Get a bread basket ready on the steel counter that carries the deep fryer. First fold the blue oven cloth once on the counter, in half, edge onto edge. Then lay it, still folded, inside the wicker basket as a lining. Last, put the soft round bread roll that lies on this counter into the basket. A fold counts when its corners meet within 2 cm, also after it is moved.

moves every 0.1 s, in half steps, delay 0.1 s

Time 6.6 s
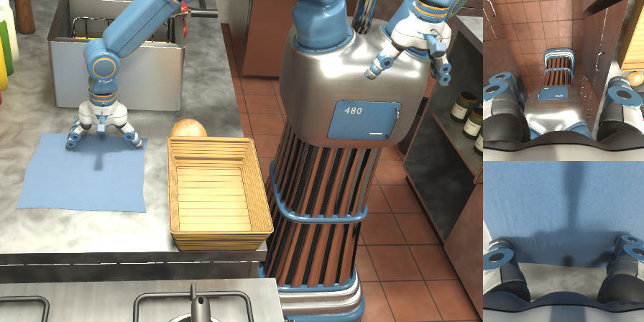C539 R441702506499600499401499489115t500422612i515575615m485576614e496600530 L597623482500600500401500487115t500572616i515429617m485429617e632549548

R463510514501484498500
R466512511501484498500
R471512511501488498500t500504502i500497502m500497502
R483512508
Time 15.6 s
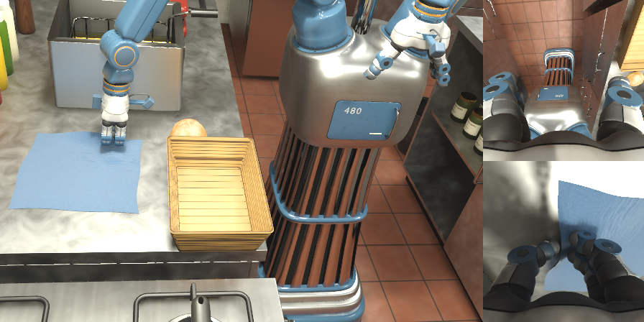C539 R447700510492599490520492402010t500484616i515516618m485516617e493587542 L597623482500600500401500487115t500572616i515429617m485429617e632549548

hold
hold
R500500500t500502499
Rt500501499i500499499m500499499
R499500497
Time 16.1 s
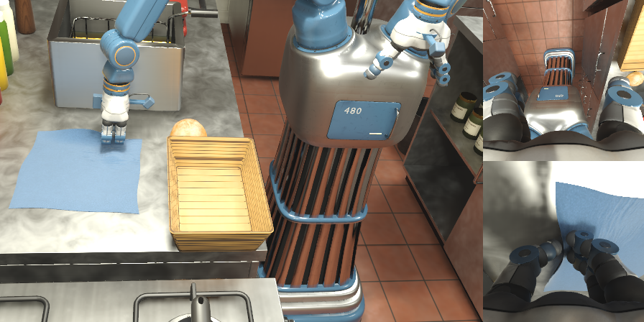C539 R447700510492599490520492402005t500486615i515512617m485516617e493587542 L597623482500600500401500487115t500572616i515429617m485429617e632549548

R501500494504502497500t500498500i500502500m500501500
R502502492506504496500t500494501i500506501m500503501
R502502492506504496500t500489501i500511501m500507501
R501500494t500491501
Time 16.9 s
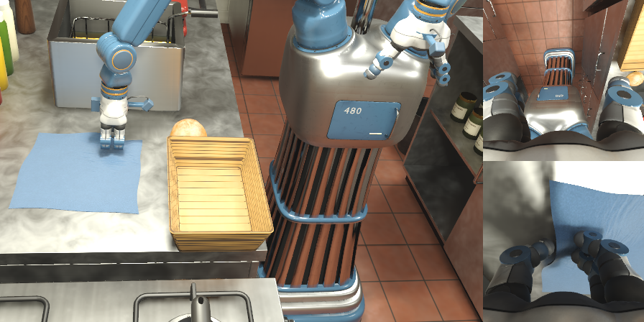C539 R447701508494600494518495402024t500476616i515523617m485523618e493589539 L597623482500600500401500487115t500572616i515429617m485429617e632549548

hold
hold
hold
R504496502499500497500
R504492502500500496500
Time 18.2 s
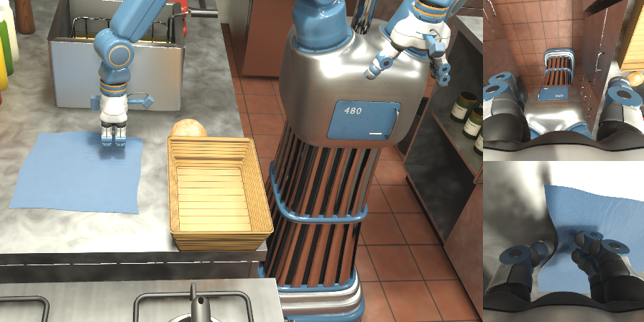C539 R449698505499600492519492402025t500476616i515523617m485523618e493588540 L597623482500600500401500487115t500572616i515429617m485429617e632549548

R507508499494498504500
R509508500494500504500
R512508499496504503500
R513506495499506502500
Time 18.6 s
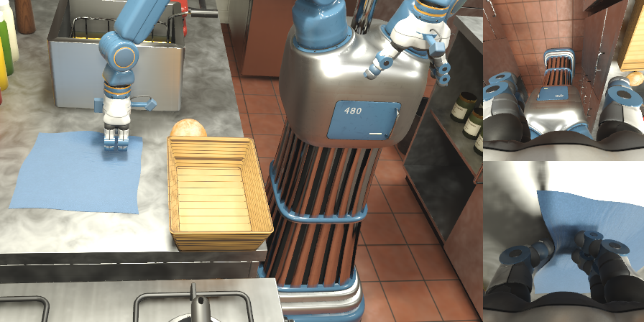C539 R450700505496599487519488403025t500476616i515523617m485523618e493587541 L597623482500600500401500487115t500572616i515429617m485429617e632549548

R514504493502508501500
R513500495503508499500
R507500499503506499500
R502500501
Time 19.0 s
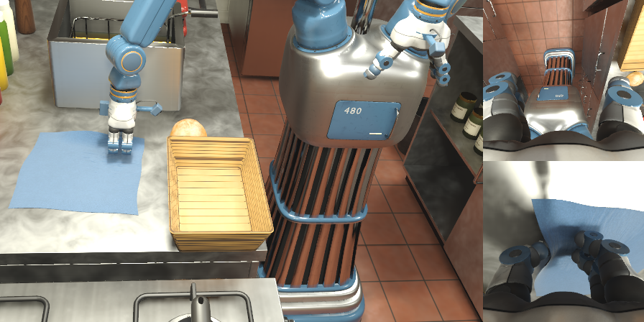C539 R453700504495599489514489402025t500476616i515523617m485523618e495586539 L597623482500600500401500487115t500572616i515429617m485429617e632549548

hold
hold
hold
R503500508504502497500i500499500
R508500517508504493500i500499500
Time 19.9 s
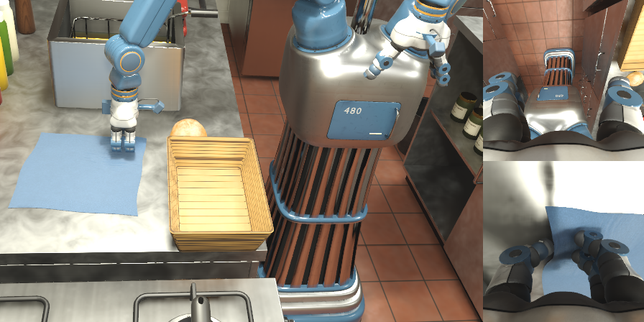C539 R455701507501600495508495400024t500476616i515523617m485523618e495587538 L597623482500600500401500487115t500572616i515429617m485429617e632549548

R517498492496506503500t500501500
R515498492496506503500t500501500
R511498494503508499500t500502499i500498499m500497499
R512498497507508494500t500504498i500496498m500496498
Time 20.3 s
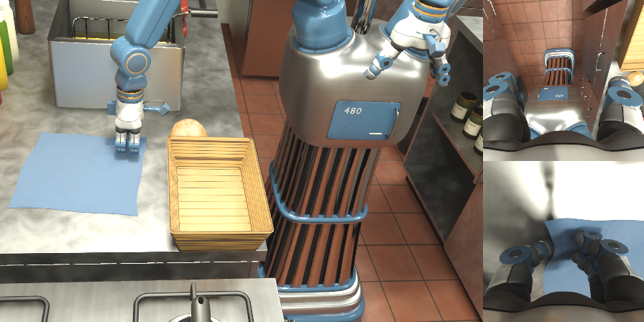C539 R458701506499600494503494400023t500476616i515522617m485522618e497585536 L597623482500600500401500487115t500572616i515429617m485429617e632549548

R510498498509508491500t500502500i500499500m500499500
R507496499510508489500m500499500e508512482
R504496500507504494500t500502499i500499499m500498499
Rt500504498i500496498m500495498
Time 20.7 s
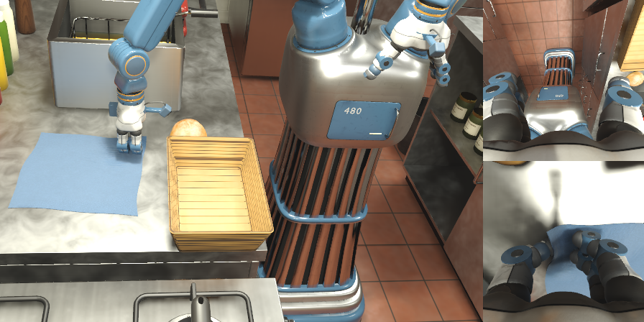C539 R460700505506600500497501400019t500479615i515521617m485520617e499587533 L597623482500600500401500487115t500572616i515429617m485429617e632549548

Rt500499501i500500501m500501501
Ri500501501m500502501
R500500500501500498500t500499501i500501501m500501501
R501500498504504495500
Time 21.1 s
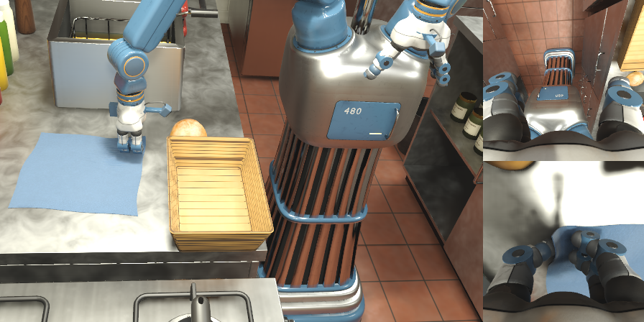C539 R460700505506600501497501400018t500479616i515520617m485519617e499587533 L597623482500600500401500487115t500572616i515429617m485429617e632549548

R502500496510506493500t500503499i500498499m500497499
R503500495511506492500t500504500i500496500m500496500
R504500495513506491500m500496500
R504498495513508491500t500503501m500496501
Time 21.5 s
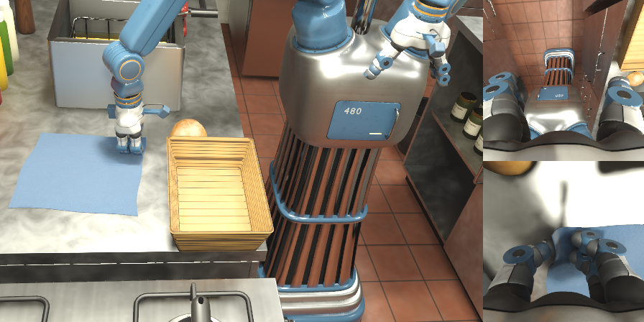C539 R461700504511599507494508401014t500481615i515518617m485517617e499591530 L597623482500600500401500487115t500572616i515429617m485429617e632549548

R505498494513506491500t500504501i500496501m500495501
R503500495t500504500i500496501m500494503
R501500498503502499500t500505500i500494503m500493502
Rt500506500i500493502m500494501
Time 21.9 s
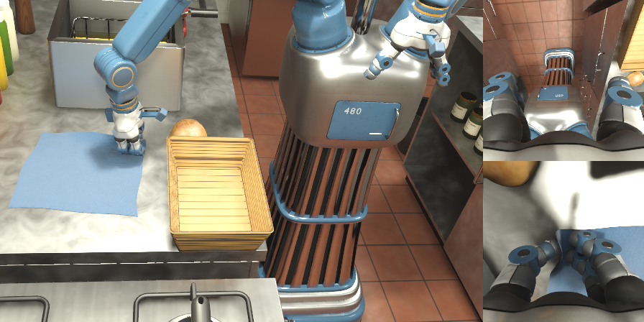C539 R461700503516598514491516402005t500485616i515515618m485511619e500594528 L597623482500600500401500487115t500572616i515429617m485429617e632549548

Rt500505500i500492500m500495499
Rt500506500
Rt500506499i500493497
Rt500502499
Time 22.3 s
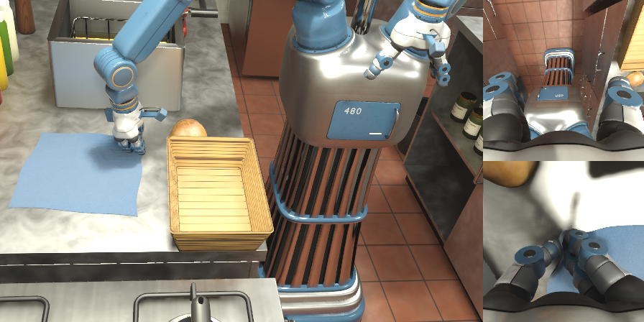C539 R461700503516598514490516402000t500489617i515510621m485508620e500594528 L597623482500600500401500487115t500572616i515429617m485429617e632549548

Rm500501500
Rt500505497i500499499
Rt500508496i500497499m500498499
Rt500509496i500497499m500498499
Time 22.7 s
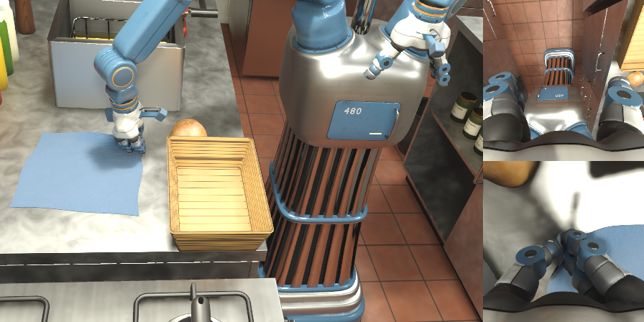C539 R462700503516598514490516402000t500489617i515510620m485508619e500594528 L597623482500600500401500487115t500572616i515429617m485429617e632549548

Rt500507497i500497499m500499500
hold
R497498501500498500500t500508496i500496498m500498499
R493492501498490499500t500508495i500495498m500496498
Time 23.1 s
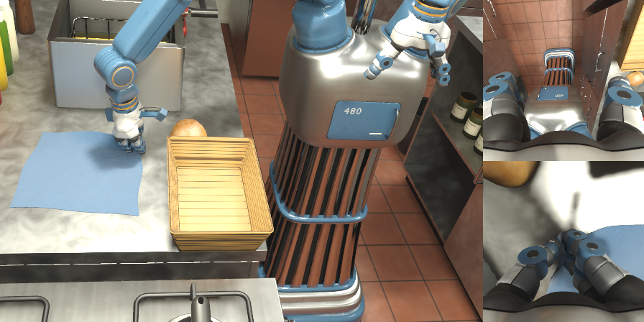C539 R461700503516598514491516402000t500490617i515509620m485509620e500594528 L597623482500600500401500487115t500572616i515429617m485429617e632549548

R487480500496482500500t500509494i500494497m500495497
R480466495490476502500t500507496i500495498m500495498
R477458487488470503500t500505497i500497499m500497499 L501498503
R478460472488472508500i500497499
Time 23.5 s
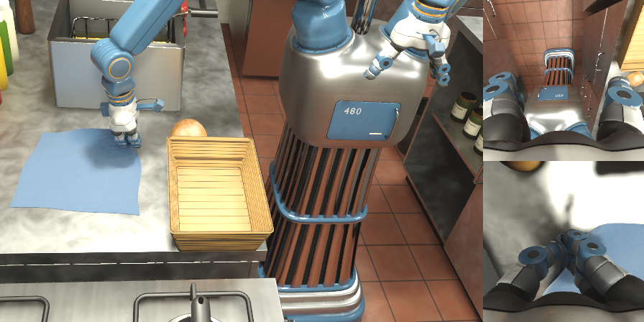C539 R458693502513599511508510401000t500492617i515509620m484510620e499590531 L597623482500600500401500487115t500572616i515429617m485429617e632549548

R479466455487480509500
R483474437486488511500
R484480426486494511500
R484484420487498509500
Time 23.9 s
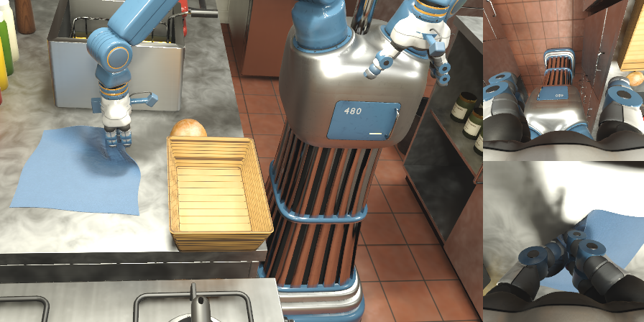C539 R453687489504600502518501402000t500491617i515509620m484509620e500590529 L597622482500600500401500487115t500572616i515429617m485429617e632549548

R485488418489502510500
R488488417490506511500
R494490427493506510500t500506497m501496498
R497494459t500505497
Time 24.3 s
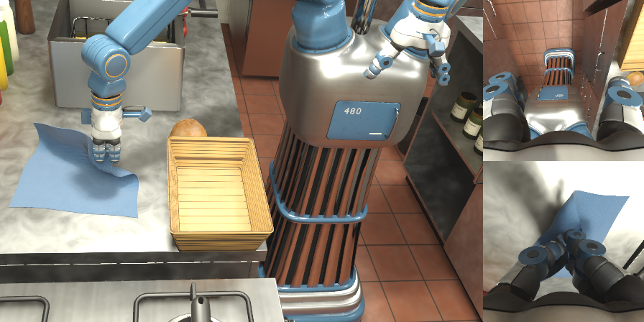C539 R451685472497600495516496401000t500491617i515509620m484509620e503597523 L597623482500600500401500487115t500572616i515429617m485429617e632549548

R499498488
hold
hold
hold
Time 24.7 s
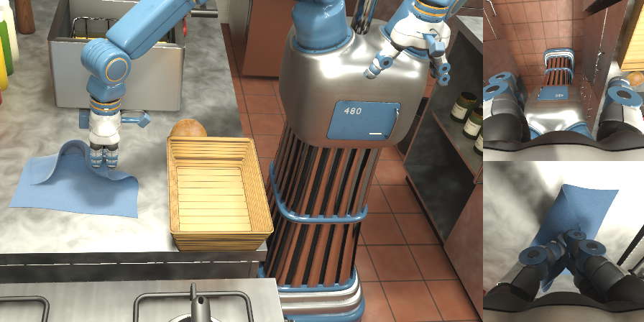C539 R451685470496600495516495401000t500492616i515509620m484509620e503599523 L597622482500600500401500487115t500572616i515429617m485429617e632549548

hold
hold
hold
hold
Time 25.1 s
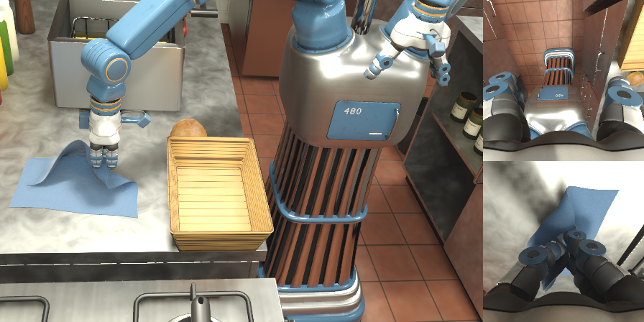C539 R451685470496600495516495401000t500492616i515509620m484509620e503598523 L597622482500600500401500487115t500572616i515429617m485429617e632549548

hold
hold
hold
hold
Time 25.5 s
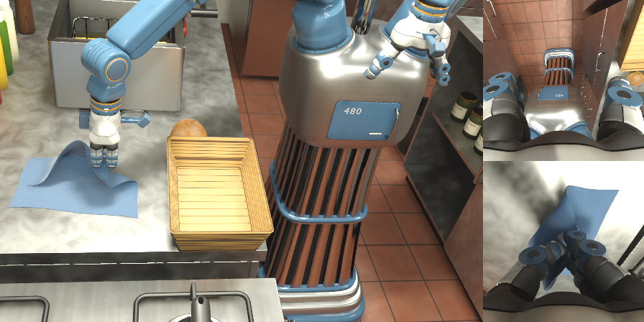C539 R451685470496600495516495401000t500492616i515509620m484509620e503598523 L597622482500600500401500487115t500572616i515429617m485429617e632549548

hold
hold
hold
R504504491497500501500
R511508481495502502500
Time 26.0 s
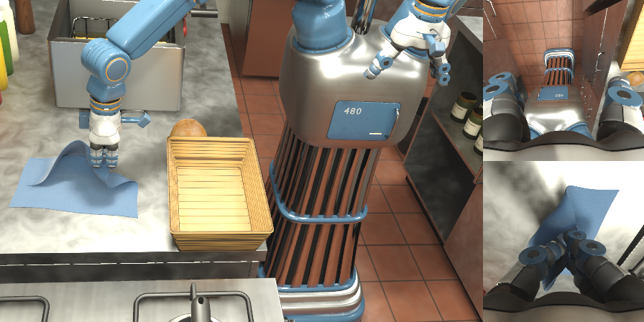C539 R451685470496600495516495401000t500492616i515509620m484509620e503599522 L597622482500600500401500487115t500572616i515429617m485429617e632549548

R521508468496500500500
R527508457496498498500
R530512454495498497500
R530518459494498495500
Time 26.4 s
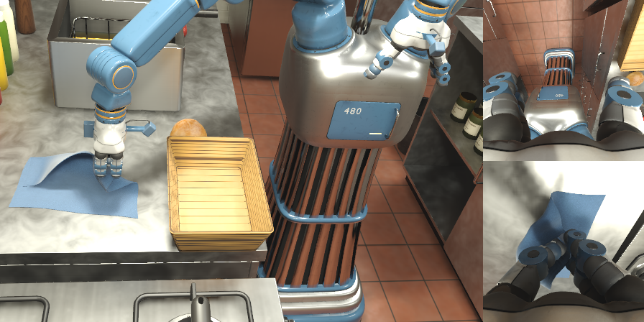C539 R455687462497600491516492402000t500492616i515509620m484509620e505602519 L597622482500600500401500487115t500572616i515429617m485429617e632549548

R531520470495496496500
R532524479496492498500
R533522480500488500500
R528520482504486502500
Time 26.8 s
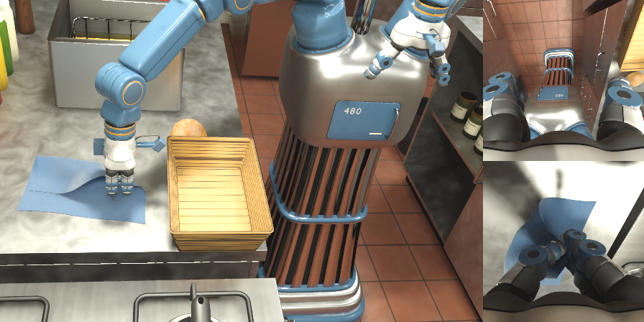C539 R462692456499599488520489403000t500492616i515509620m484509620e507606517 L597622482500600500401500487115t500572616i515429617m485429617e632549548

R515516483503490504500
R500514487500496504500
hold
R498502499
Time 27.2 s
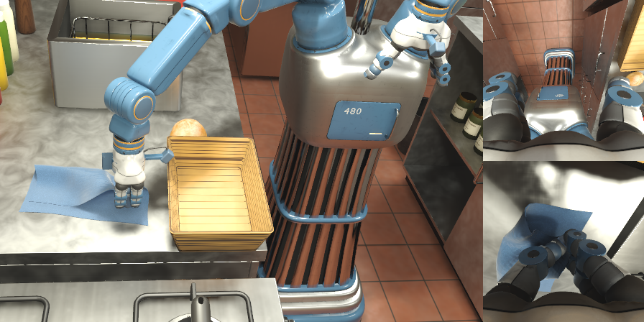C539 R465695452498599490526491404000t500492616i515509620m484509620e509610515 L597623482500600500401500487115t500572616i515429617m485429617e632549548

R500498500
hold
hold
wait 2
R500492504495502497500
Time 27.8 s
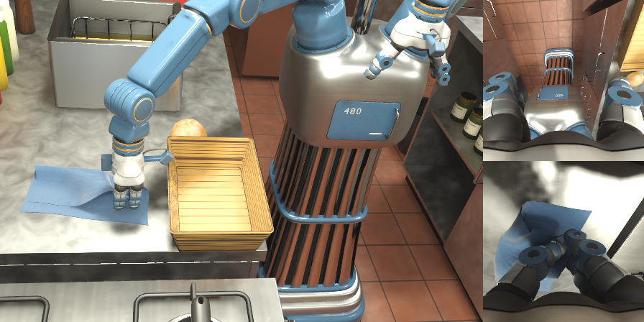C539 R465695452497599489526491404000t500492616i515509620m484509620e509610515 L597622482500600500401500487115t500572616i515429617m485429617e632549548

R502486510490504493500
R502480519487506490500
R502476525485508489500
R500472524484508488500
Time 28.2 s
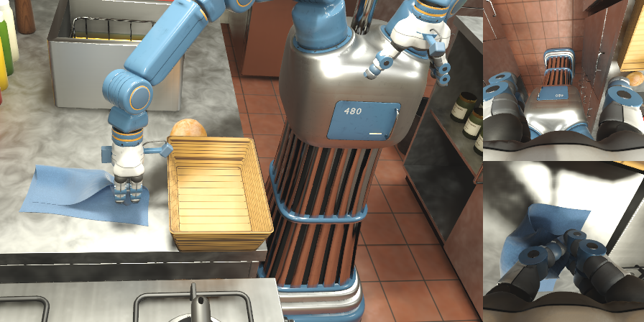C539 R465691456503598480521480404000t500492616i515509620m484510620e505601520 L597622482500600500401500487115t500572616i515429617m485429617e632549548

R499472522484506486500
R500472513483502483500
R500474504481500478500
R495484496480502477500
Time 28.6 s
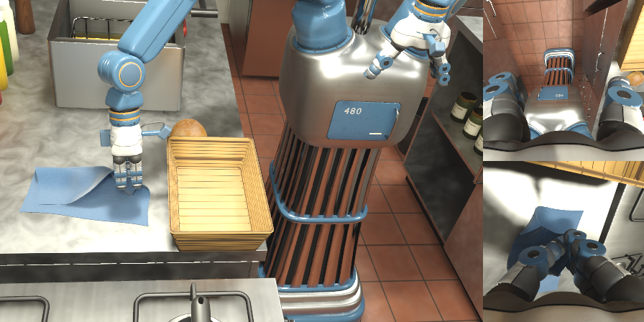C539 R465686459515593468515466407000t500492616i515509620m484510620e499595528 L597622482500600500401500487115t500572616i515429617m485429617e632549548

R493494490480504482500t500505497
R497500492487502490500
hold
hold
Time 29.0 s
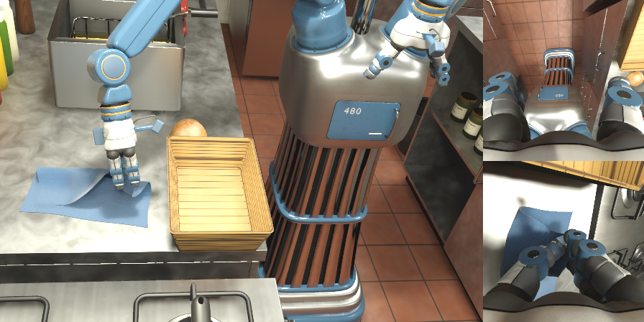C539 R464685457522588459510456411000t500492616i515509620m484510620e496598531 L597622482500600500401500487115t500572616i515429617m485429617e632549548

hold
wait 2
R501502498500502500500
R504504497
R507508494500504500500
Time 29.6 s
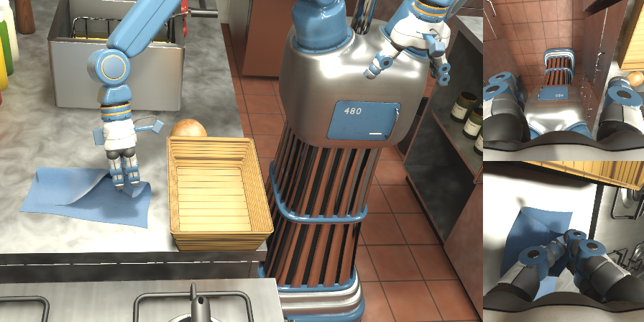C539 R464685457522588458509456411000t500492616i515509620m484510620e496599531 L597622482500600500401500487115t500572616i515429617m485429617e632549548

R508510493500506500500
R509512491501506503500
R509514491500506504500
R509516491498506504500
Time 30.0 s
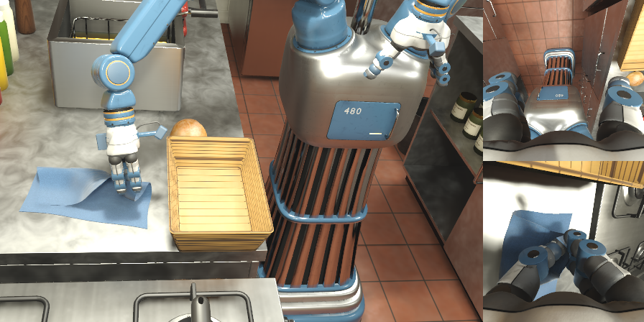C539 R466688455519589458506456410000t500492616i515509620m484510620e497599529 L597622482500600500401500487115t500572616i515429617m485429617e632549548

R505514494498506504500
R503512495498504504500
R500512496496504503500
R496512494491504500500
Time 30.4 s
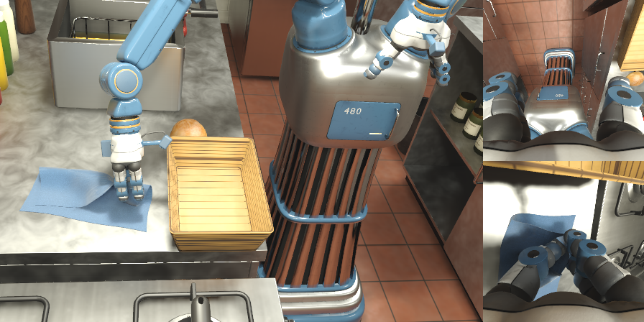C539 R467691453515589456504455411000t500492616i515509620m484510620e497600528 L597622482500600500401500487115t500572616i515429617m485429617e632549548

R490510493489504499500
R486510491486502496500
R485508489485502491500
R485506489485502489500
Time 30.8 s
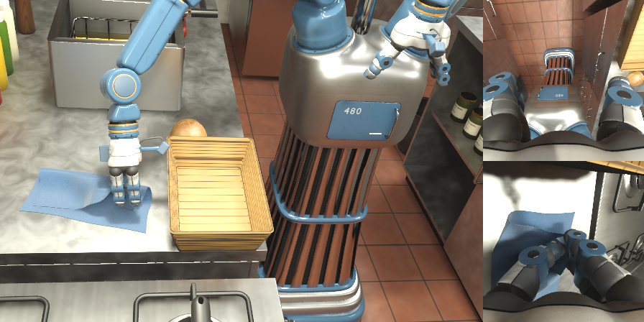C539 R465694451516584448501447415000t500492616i515509620m484510620e494605531 L597622482500600500401500487115t500572616i515429617m485429617e632549548

R489504490486502487500
R495500497491500487500
R502496501496498489500
R510498502500496491500
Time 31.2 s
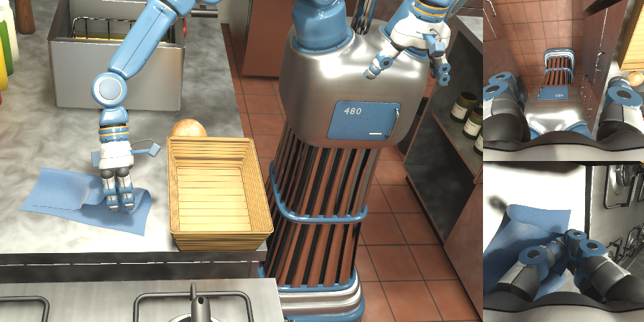C539 R463694450523578442495441419000t500492616i515509620m484510620e491611533 L597622482500600500401500487115t500572616i515429617m485429617e632549548

R514498502503498493500
R520502500504500495500
R522504499504500500500
R521504499504502502500
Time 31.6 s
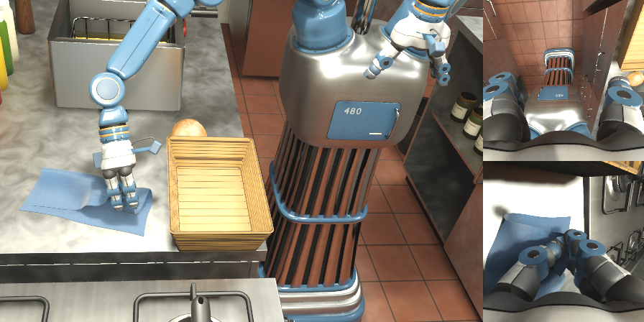C539 R467695450527578444493443418000t500492616i515509620m484510620e492610532 L597622482500600500401500487115t500572616i515429617m485429617e632549548

R514504498504502502500
R506502501
R502500501
hold
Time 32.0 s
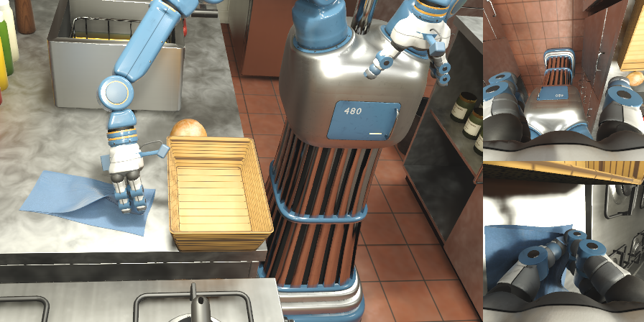C539 R469695450526579445493445417000t500492616i515509620m484510620e493609532 L597623482500600500401500487115t500572616i515429617m485429617e632549548

hold
hold
R493498501503502499500
R487498500504502497500
R485498500503500495500
